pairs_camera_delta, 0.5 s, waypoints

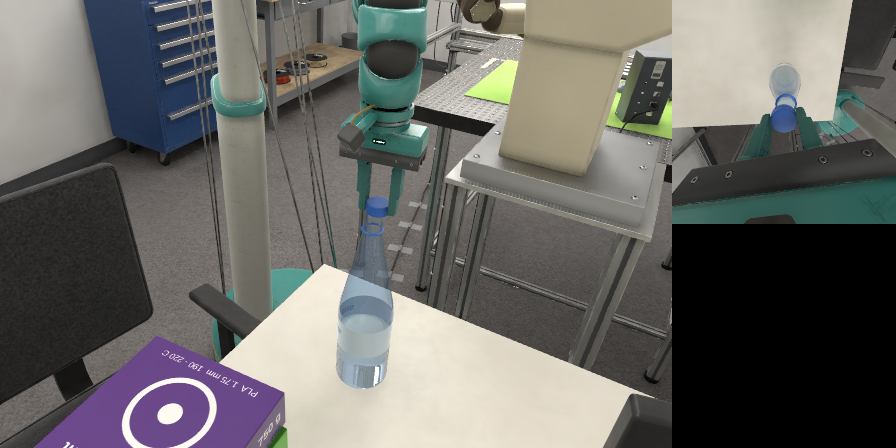R 62 -31 767, -3 83 55, -93 -23 29, 33. Camera 746, 3 -84 -55

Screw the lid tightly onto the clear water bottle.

position x=-7 y=+1 z=-2 rotation rx=-0.1 ry=+0.0 rz=+0.1 grip=-10
